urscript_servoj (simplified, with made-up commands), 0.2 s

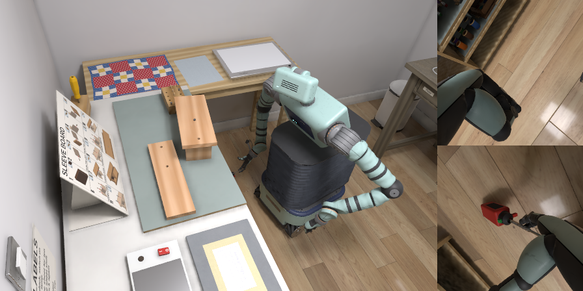R joints 9 32 -54 54 -84 -47 -13, 257 -346 197, 98 -4 -17, -17 0 -99, 81, tips 13 -31 88, 18 110 89, 3 111 91. L joints -12 49 -17 117 32 -46 25, 264 319 339, -28 12 -95, -88 38 30, 0, tips 18 -37 68, 15 -39 104, 5 -37 62. Torso joints 5. Base. Camera 1229 825 1867, -40 -58 -70, -85 53 5
right: servoj([0.1577, 0.5634, -0.9464, 0.9478, -1.4646, -0.8170, -0.2328])
right: rq_move(0)
right: set_thumb([0.013, -0.031, 0.088])
right: set_index([0.018, 0.110, 0.089])
right: set_middle([0.003, 0.111, 0.091])
left: servoj([-0.2043, 0.8624, -0.3000, 2.0499, 0.5615, -0.8115, 0.4384])
left: rq_move(255)
left: set_thumb([0.018, -0.037, 0.068])
left: set_index([0.015, -0.039, 0.104])
left: set_middle([0.005, -0.037, 0.062])
set_torso([0.005])
set_base([0.000, 0.000, 0.0000])

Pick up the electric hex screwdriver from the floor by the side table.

right: servoj([0.1565, 0.5661, -0.9517, 0.9353, -1.4753, -0.8242, -0.2094])
right: set_middle([0.004, 0.110, 0.091])
left: servoj([-0.2026, 0.8632, -0.3008, 2.0480, 0.5635, -0.8108, 0.4378])
left: set_index([0.014, -0.040, 0.104])
set_base([0.003, 0.003, 0.0000])
